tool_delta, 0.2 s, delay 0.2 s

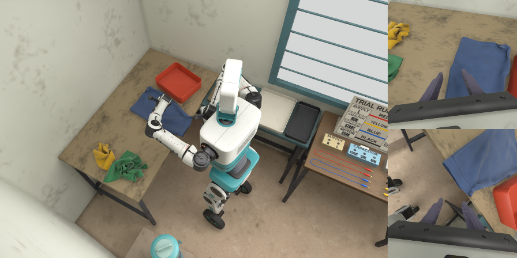R -28 1716 1090, -28 93 25, -24 -32 92, 60. L -359 1671 1137, -47 87 17, 19 -8 98, 60. Base. Camera 2596, -4 85 52, 100 4 0

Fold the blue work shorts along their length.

R492509510487514477503 B500500500
